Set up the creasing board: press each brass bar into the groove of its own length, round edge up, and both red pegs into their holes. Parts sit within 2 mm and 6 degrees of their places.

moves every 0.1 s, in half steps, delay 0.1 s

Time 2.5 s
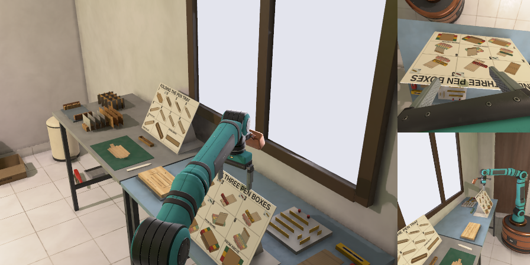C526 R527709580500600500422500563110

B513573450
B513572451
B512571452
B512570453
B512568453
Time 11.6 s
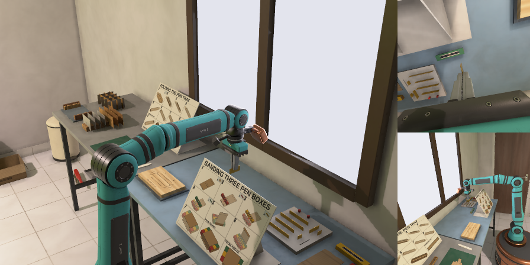C526 R530731644501600500444501583001

R396492575
R394500572
R390512565
R390522557
R389534550
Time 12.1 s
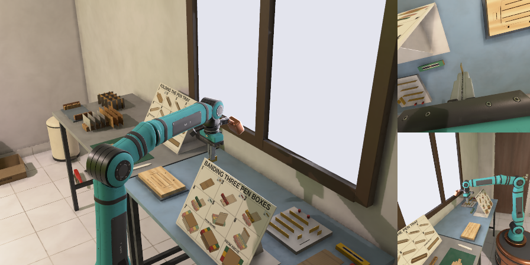C526 R506730662501600500444501583001

R391546543
R392560535
R394566528
R396572524
R399574521
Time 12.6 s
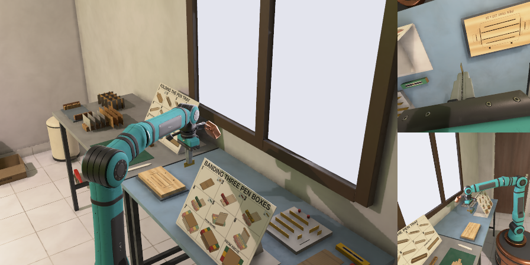C526 R482742672501600500444501583001

R408574520
R420570515
R438564511
R457556506
R475542504
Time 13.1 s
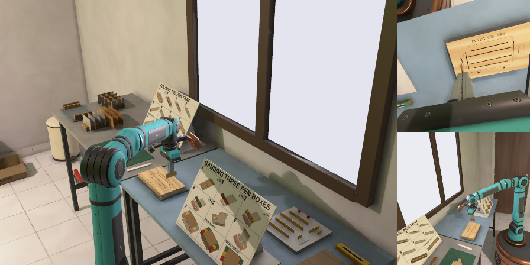C526 R462758677501600500444501583001

R487530500
R494514499
hold
R499500498
hold
